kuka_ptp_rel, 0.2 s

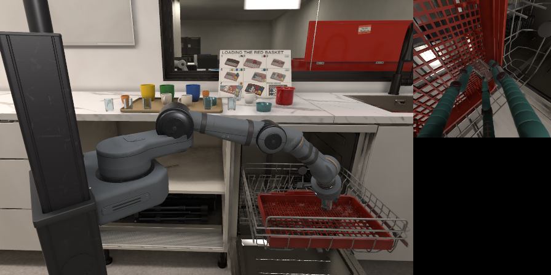R joints 0 30 93 36 45 41 -74, 819 -188 362, 61 20 -77, 7 95 30, 48. Torso joints 591. Base. Camera -113 -624 958, 55 77 -33, 81 -58 0

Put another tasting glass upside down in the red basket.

PTP_REL {A1 -2.26, A2 3.10, A3 -1.72, A4 2.14, A5 0.37, A6 0.36, A7 -1.33}
